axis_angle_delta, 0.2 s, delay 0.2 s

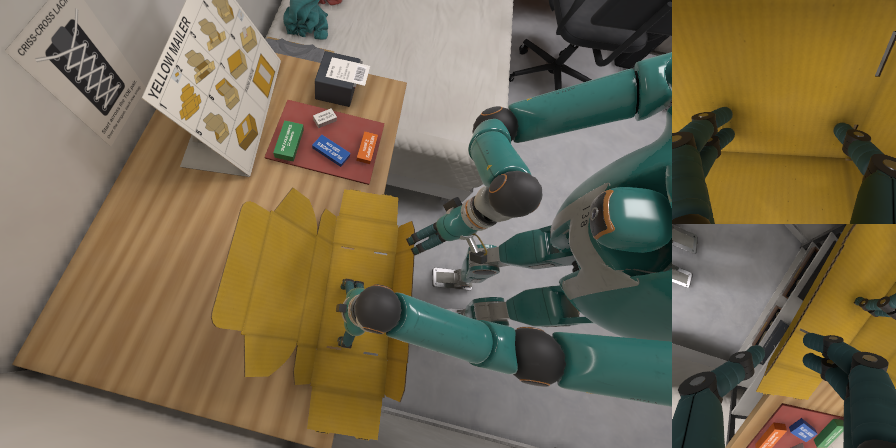R 445 -4 104, 29 5 -96, 85 44 28, 38, tips 0 -28 145, 12 27 147, -12 27 147. L 611 150 20, 14 -3 -99, 10 99 -2, 102, tips 0 60 146, 12 -59 147, -12 -59 146. Base. Camera 666 201 741, -3 -35 -94, -100 -4 5

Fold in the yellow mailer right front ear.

right position: 0.2 -2.4 0.7; rotation: 0.42 0.51 -0.75 17.2; gripper: 4.3; thumb: 0.0 -0.2 0.0; index: 0.0 0.2 0.0; middle: 0.0 0.3 0.0
left position: -0.1 0.1 -1.5; rotation: -0.02 0.95 -0.33 0.5; gripper: 10.3; thumb: 0.0 -0.1 0.0; index: 0.0 -0.2 0.0; middle: 0.0 0.0 0.0
